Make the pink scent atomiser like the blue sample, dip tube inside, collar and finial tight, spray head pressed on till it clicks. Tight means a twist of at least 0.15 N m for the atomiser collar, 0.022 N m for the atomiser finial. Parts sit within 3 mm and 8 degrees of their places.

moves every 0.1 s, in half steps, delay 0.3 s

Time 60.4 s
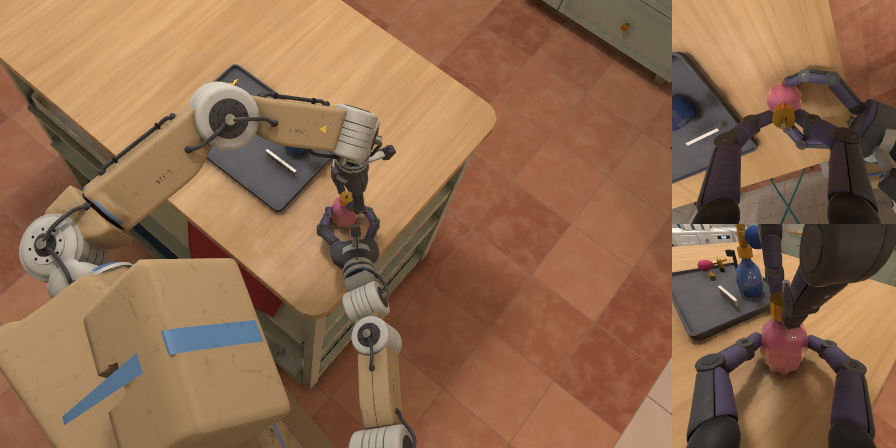C566 R526816398488534593599501513047t500468646i500531646e537784276 L526803399500600499541499409020t500518645i500482646e475713386

hold
hold
Rt500518495i500476493 L498498497500510500500
L498498497500518500500
L498498497500514500500
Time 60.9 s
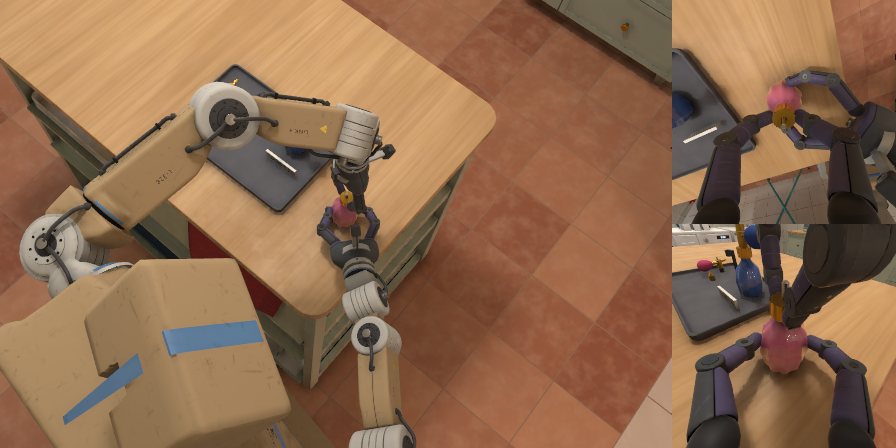C566 R526816398488534593599501513047t500468646i500531646e537784276 L526803399500600499547499412020t500518645i500482646e475713386

hold
hold
Lt500482492i500527487
L496494497502504499500t500494498i500510497
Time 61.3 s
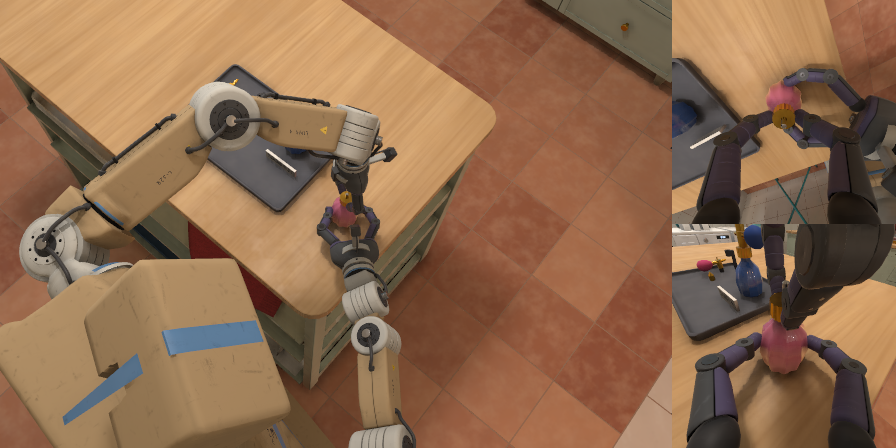C566 R526816398488534593599501512047t500468646i500531646e537784276 L526803399500600499540499408020t500518645i500482646e475713386

L495476498501502497500t500501500i500499500
L493456504501498497500t500503500i500497500
L475442521506494494500i500497500
L455444539508492491500t500502500
L439450555511488487500t500502500i500497500
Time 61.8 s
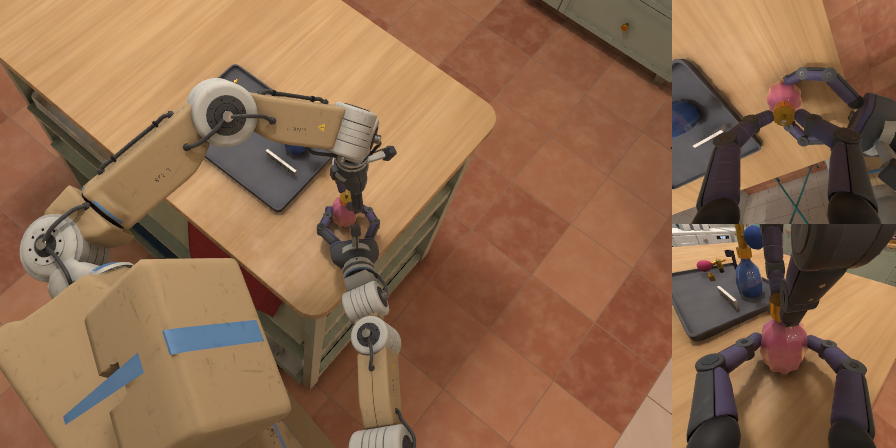C566 R526816398488534593599501512047t500468646i500531646e537784276 L526800400501600499539499408023t500521646i500481646e474711387

L430460567515484482500
L426472572517482481500t500502500i500498500e394494557
L427480571517482481500t500501501e397508549
L427484573520482479500
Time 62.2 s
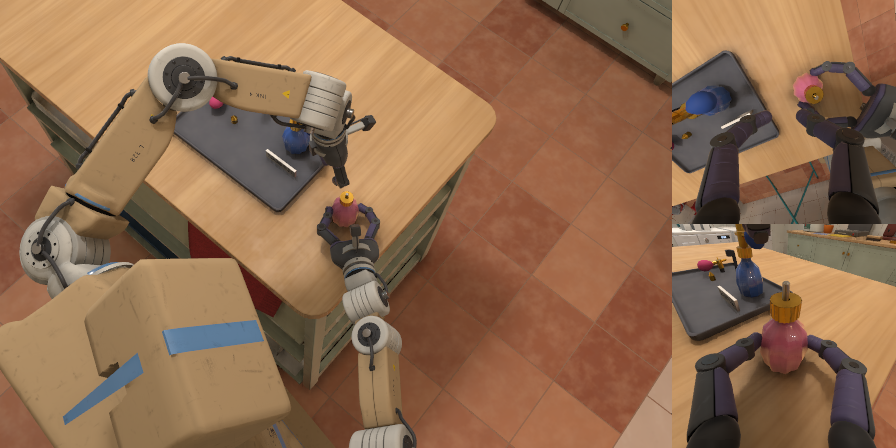C566 R526816398488534593599501513047t500468646i500531646e537784276 L518790408507600506545502411028t500522645i500478646e461702394

L427490571520480479500
L427496571521480477500e394538528
L429502570521480477500e394546520
L427506571521480477500e400550510
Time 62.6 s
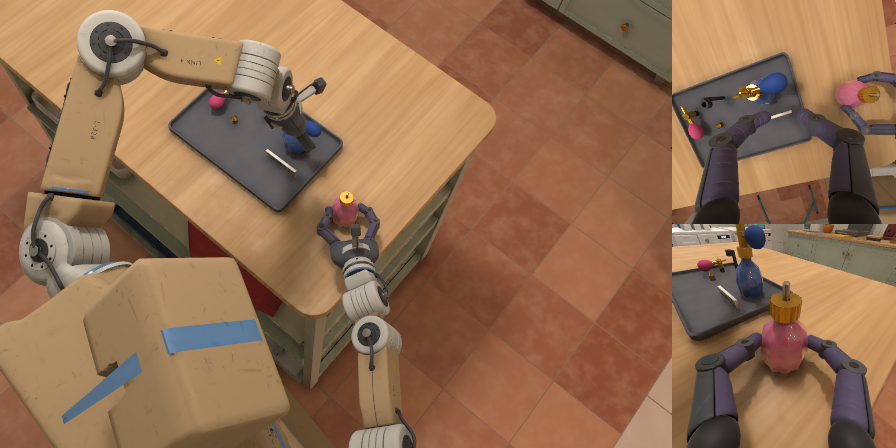C566 R526816398488534593599501513047t500468646i500532646e537784276 L502786425521596521557506418031t500524646i500477646e436702405

L429510570520480479500e401562503
L429518570520480479500
L427524571520480479500
L429534570519482478500
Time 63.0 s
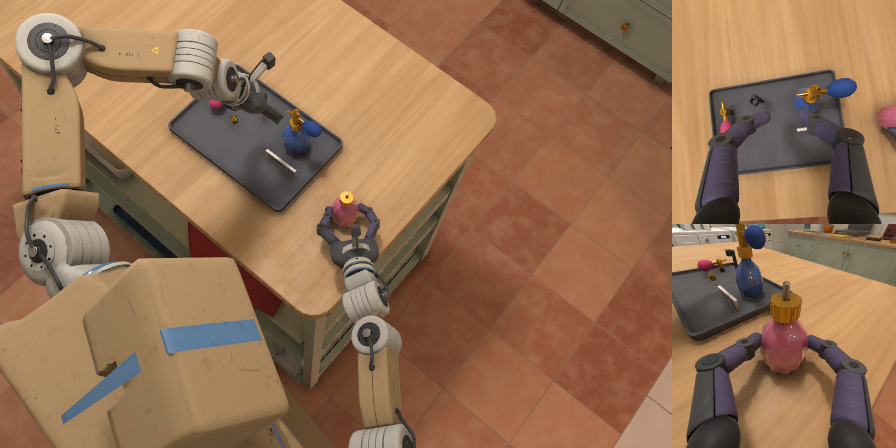C566 R526816398488534593599501513047t500468646i500532646e537784276 L487786441533586539570506429031t500524646i500477646e412710409

L433544565519484480500
L444556555516486484500
L457562542513490486500
L476554523510494490500
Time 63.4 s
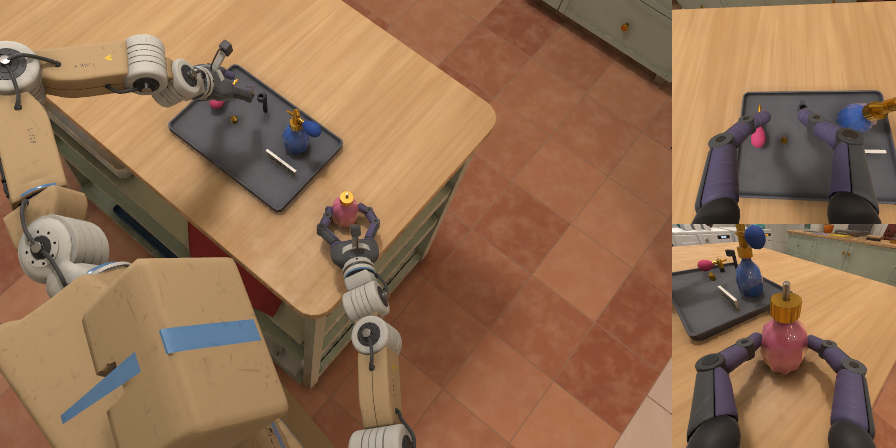C566 R526816398488534593599501513047t500468646i500532646e537784276 L470793460539573557581503441031t500524646i500477646e393724407

L491542505
L500522496
hold
hold
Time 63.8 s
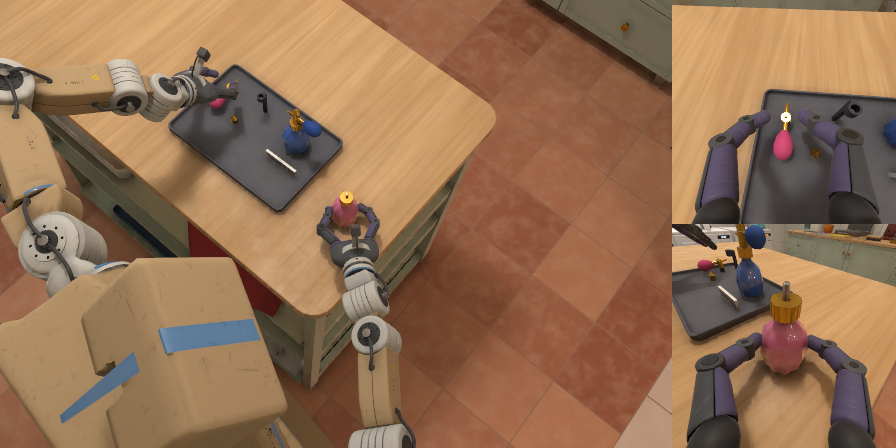C566 R526816398488534593599501513047t500468646i500532646e537784276 L462806468539565565585501448031t500524646i500476646e387731404

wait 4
L501496497
hold
L503496498
L503494498e504506500
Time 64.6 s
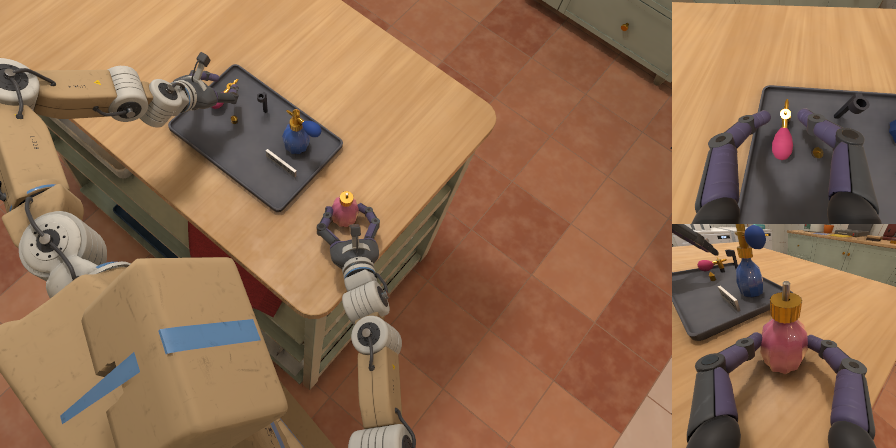C566 R526816398488534593599501513047t500468646i500532646e537784276 L462808468540564565585500447031t500524646i500477646e388732405

hold
hold
L501496497
L501498497
L504512503
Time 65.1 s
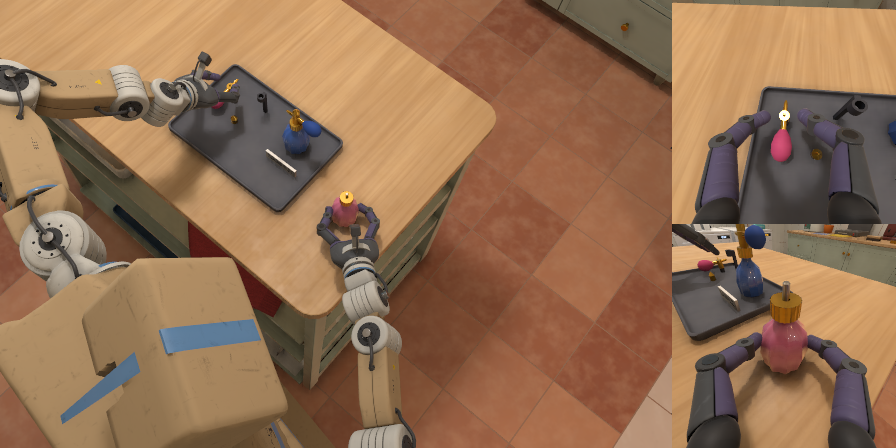C566 R526816398488534593599501513047t500468646i500532646e537784276 L462808468540564565585500447031t500524646i500476646e388732405

L508528509
L509534511
L507530508
L504518503502498499500
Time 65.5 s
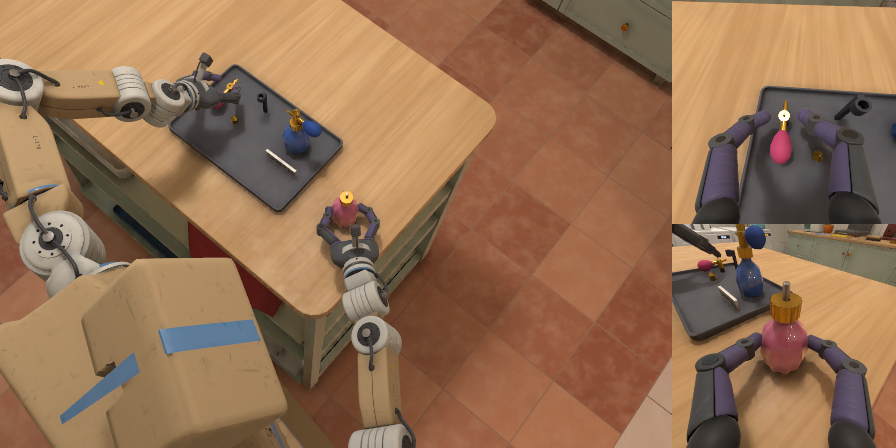C566 R526816398488534593599501513047t500468646i500532646e537784276 L463810469540564565585500447031t500524646i500477646e389733405

hold
hold
L498496497500500500500
Lt500495500i500504501
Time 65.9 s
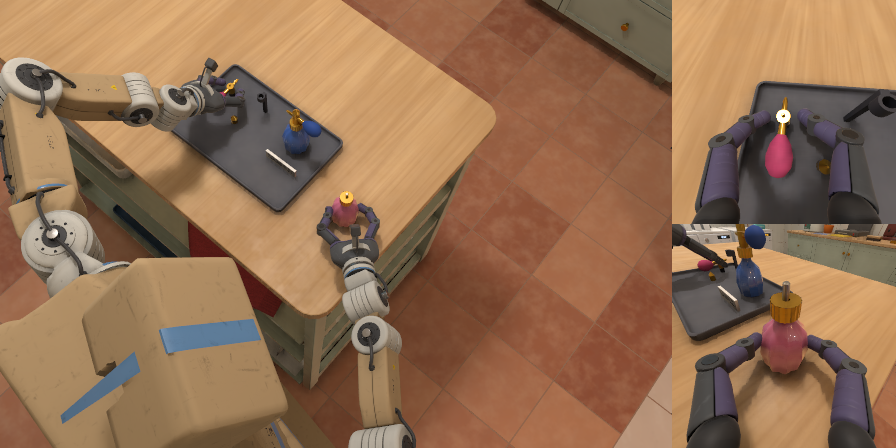C566 R526816398488534593599501513047t500468646i500532646e537784276 L464816471540564566585500448031t500524646i500477646e394735407

hold
Lt500494500i500505500
Lt500494500i500506500
Lt500494500i500506500
Lt500494500i500506500
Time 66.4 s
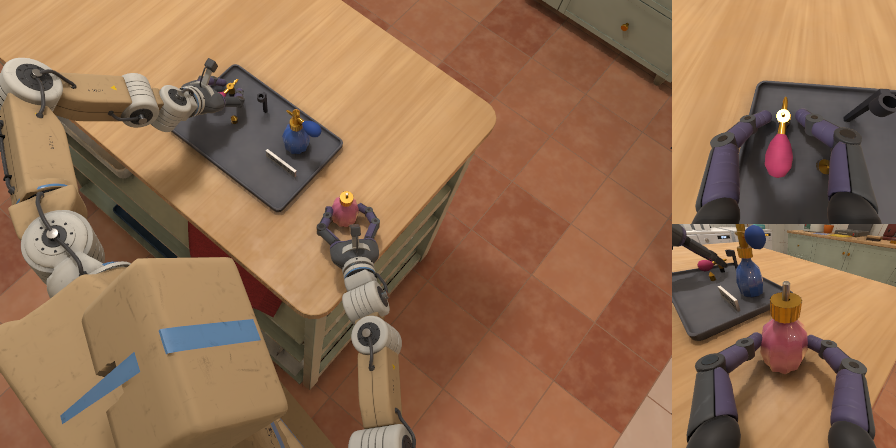C566 R526816398488534593599501513047t500468646i500532646e537784276 L464816471540564566585500448025t500520646i500479647e394735407

Lt500499500i500506500
Lt500498499i500502499
Lt500491496i500512495
L499496498t500482492i500523489
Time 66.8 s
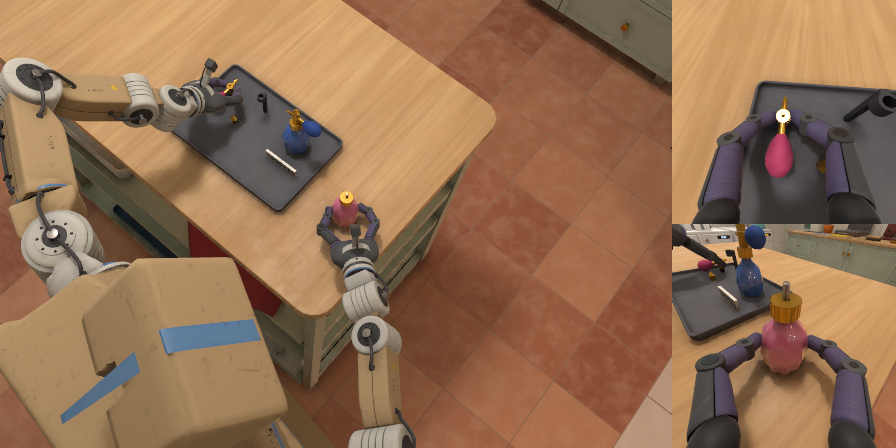C566 R526816398488534593599501513047t500468646i500532646e537784276 L464816471540564566585500448013t500514647i500485647e394735407

Lt500477488i500530483
hold
L498496497t500478489i500529484
hold
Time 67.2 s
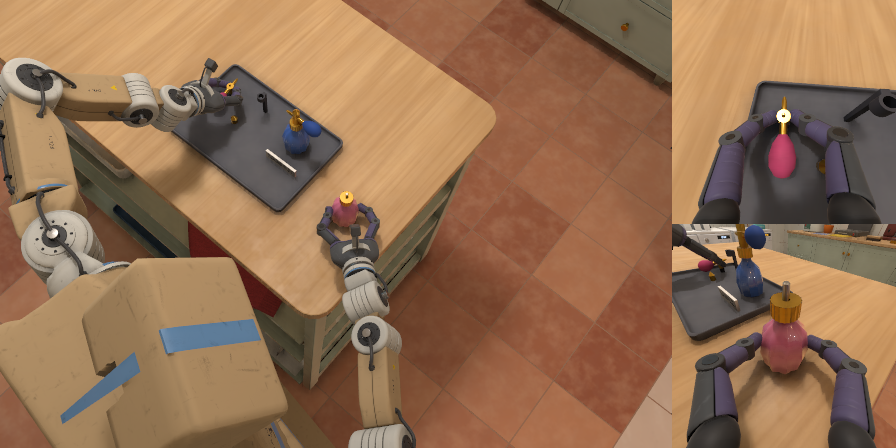C566 R526816398488534593599501513047t500468646i500532646e537784276 L464816471540564566585500448010t500513646i500487646e394735407

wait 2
L498478497
L499460494
L504452482500502500500
L509454463498506501500
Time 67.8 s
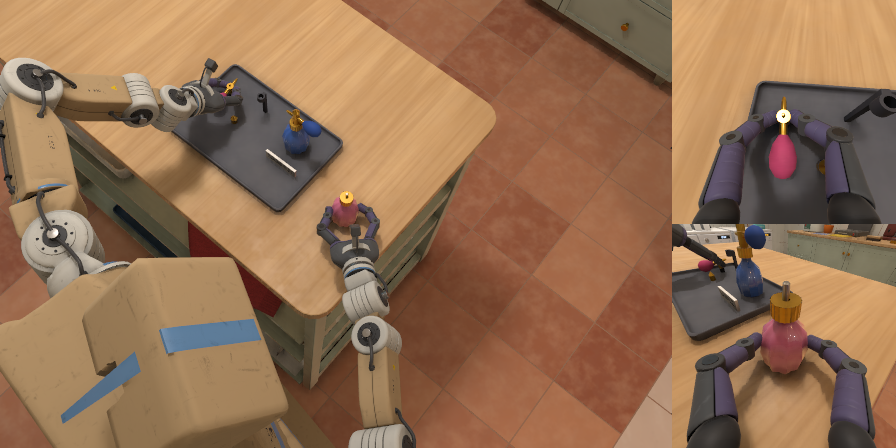C566 R526816398488534593599501513047t500468646i500532646e537784276 L464816471540564566585500448008t500513646i500488646e394735407

L520456434497510502500
L530458410497514504500
L539462402497518504500
L546466403496520505500
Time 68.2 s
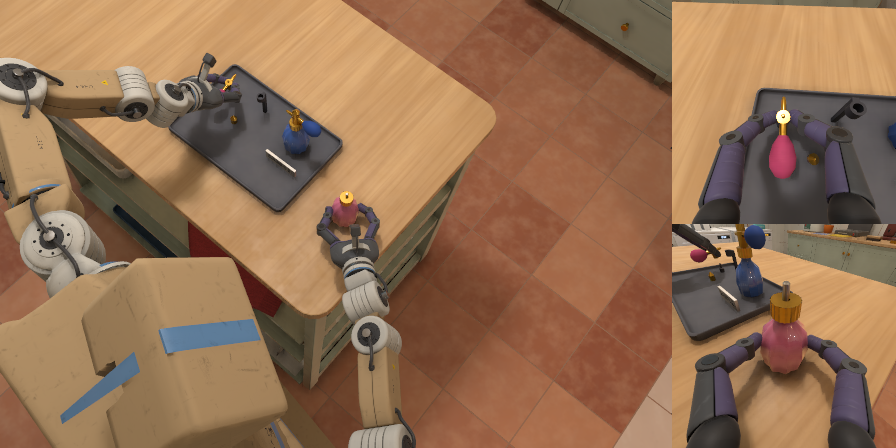C566 R526816398488534593599501513047t500468646i500532646e537784276 L465808467541564565584500446008t500512646i500487646e389733405

L553468403496522505500
L559472405496522505500e543480519
Rt500518495i500477494 L564472406494524506500e559472527
L569474411494526506500e570468527
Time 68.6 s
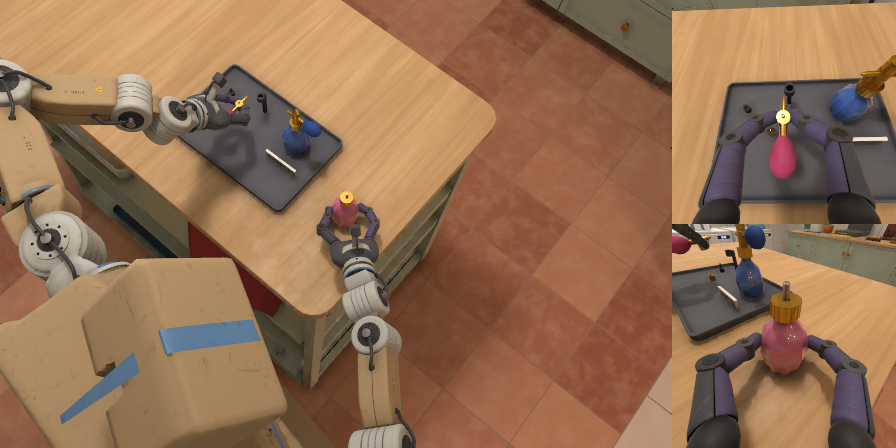C566 R526816398488534593599501513047t500468646i500532646e537784276 L471801450546566559578501438008t500512646i500487646e387731404

L575476414494526506500e583470525
L578476419494524506500e595468522
L582478422494524506500e603466515
L585480427496522505500
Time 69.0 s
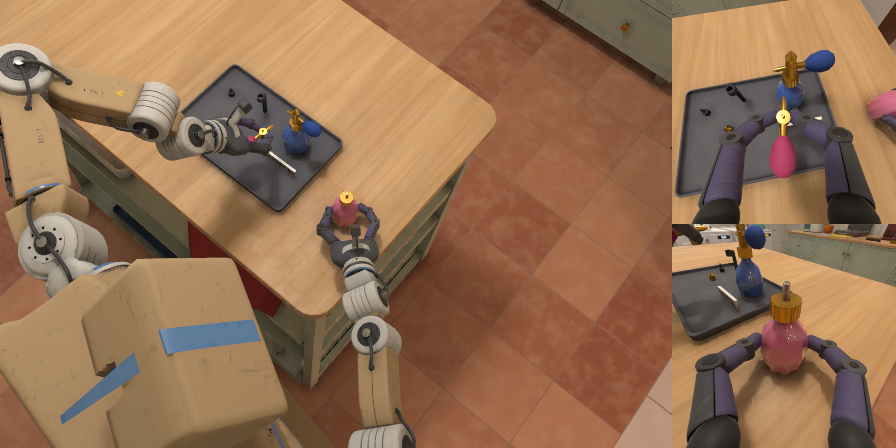C566 R526816398488534593599501513047t500468646i500532646e537784276 L486795428554570547565501424008t500512646i500487646e398726409

L590484431496520505500
L591488437497518504500
L585494447497516502500
L571502460498512501500
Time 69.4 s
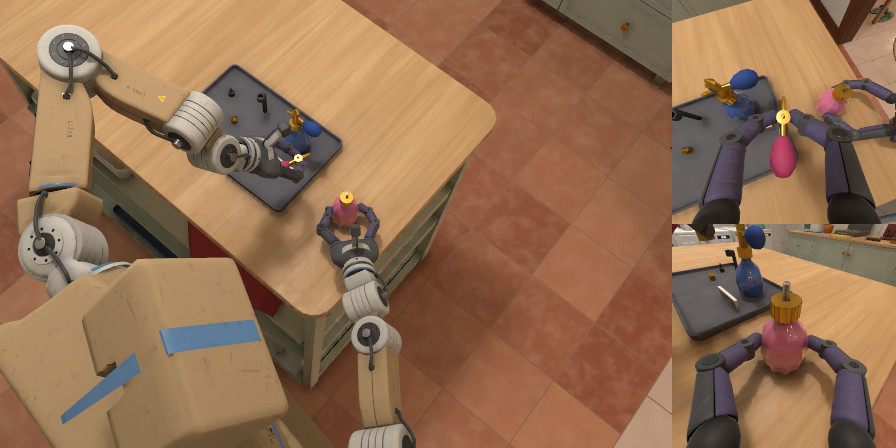C566 R526816398488534593599501513047t500468646i500532646e537784276 L504791411558574535550501414008t500512646i500487646e419719412

L545514477498506501500
L523518487
L506512494500502500500e506506499
hold
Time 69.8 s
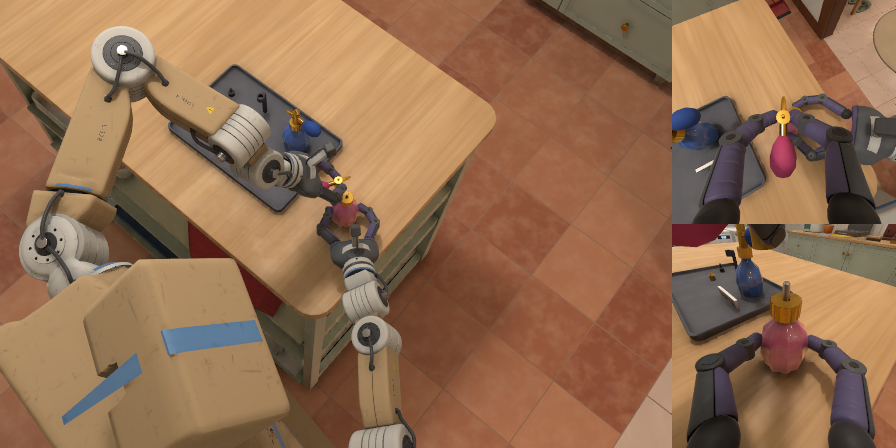C566 R526816398488534593599501513047t500468646i500532646e537784276 L523791400560576526540500408008t500512646i500487646e438717409

hold
hold
hold
hold
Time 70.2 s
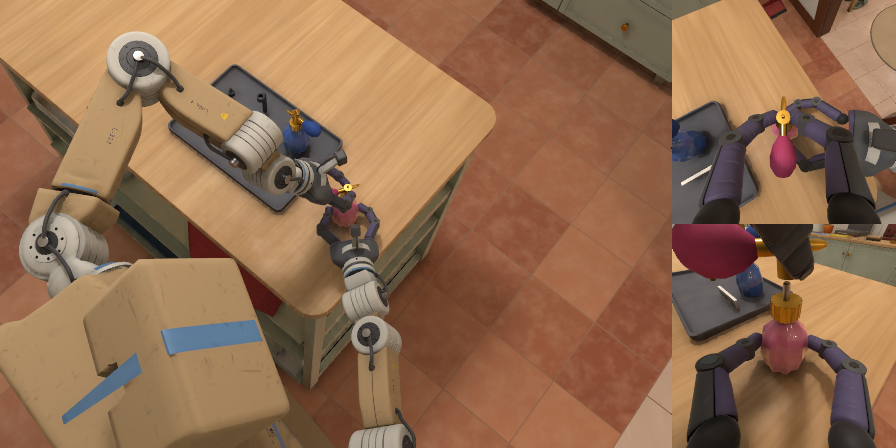C566 R526816398488534593599501513047t500468646i500532646e537784276 L526794399560576525539500408008t500512646i500487646e442718409

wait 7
L500496496498500505500
L500496496496500509500
L501496497497500511500
L499496498497500511500
hold
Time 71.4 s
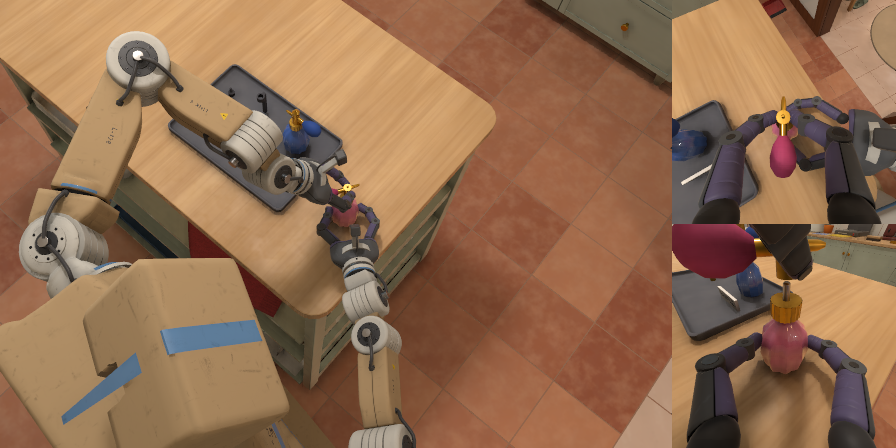C566 R526816398488534593599501513047t500468646i500532646e537784276 L526794399559577525539500408008t500512646i500487646e442718409

hold
hold
hold
hold
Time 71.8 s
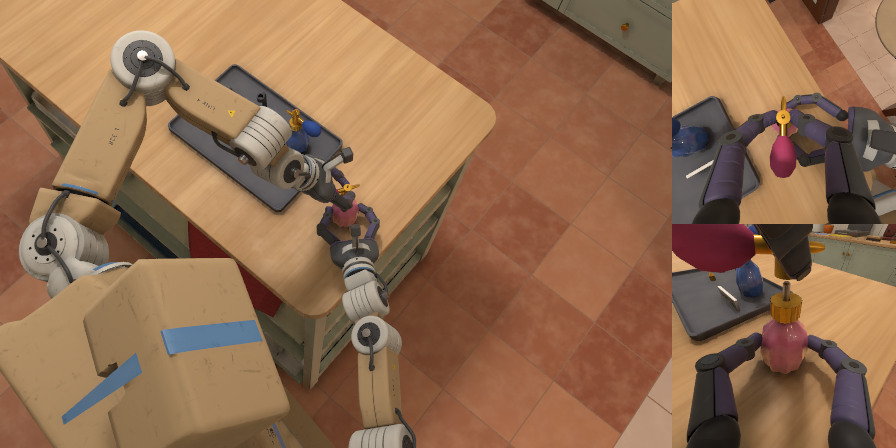C566 R526816398488534593599501513047t500468646i500532646e537784276 L526794399553581523539500408008t500512646i500487646e444716408

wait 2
L500498496
L502500495
L504502495
L503506496
L500508496
L498508497
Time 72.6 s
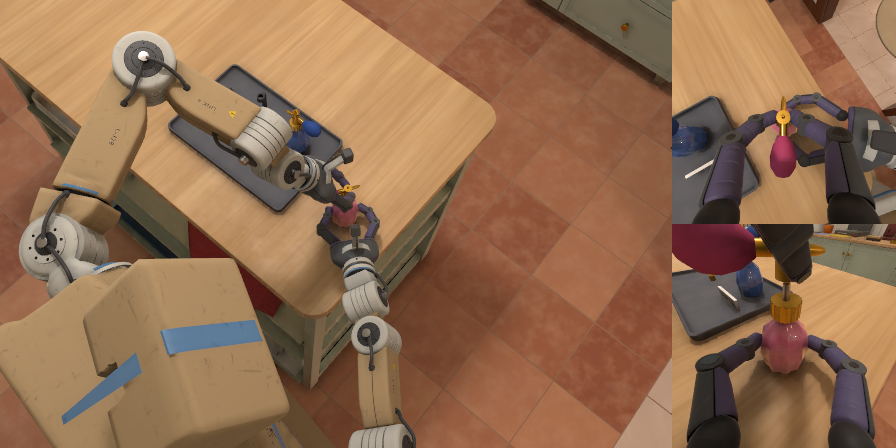C566 R526816398488534593599501513047t500468646i500532646e537784276 L526794399553582523539500408008t500512646i500487646e445716407

L498510497
L500510496
L500494496
hold
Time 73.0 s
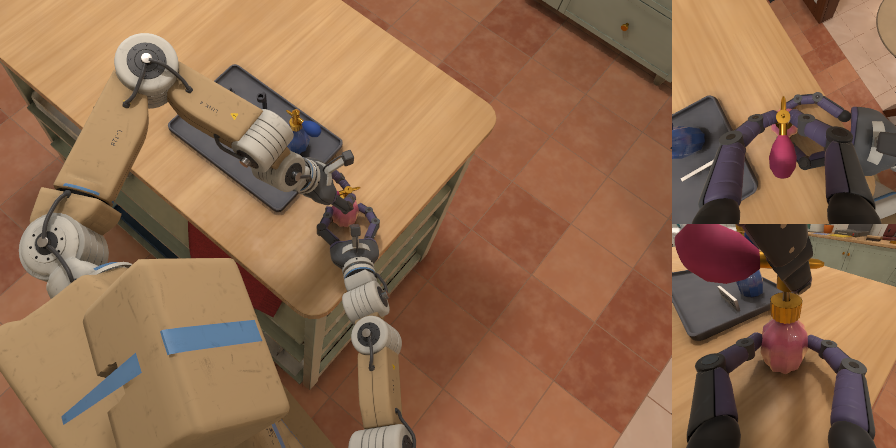C566 R526816398488534593599501513047t500468646i500532646e537784276 L526796399554581523539500408008t500512646i500487646e445717408

hold
hold
hold
hold
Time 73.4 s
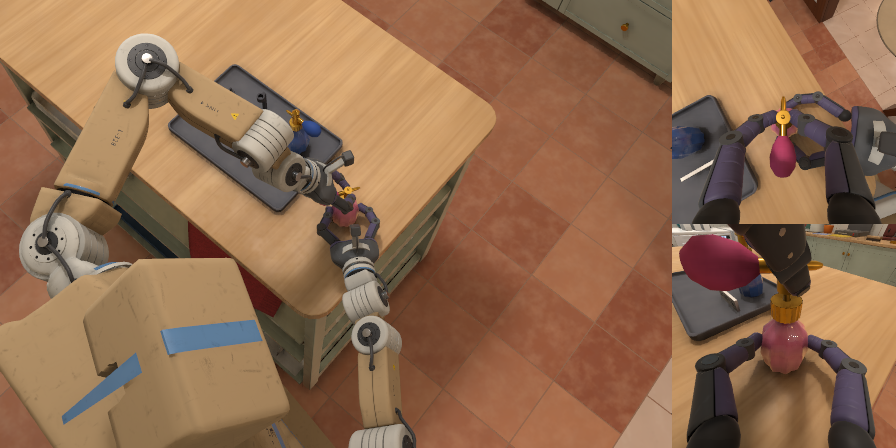C566 R526816398488534593599501513047t500468646i500532646e537784276 L526797399553582523539500408008t500512646i500487646e445717408

L500502496
L498510497
L498514497
L498516497
L498518497
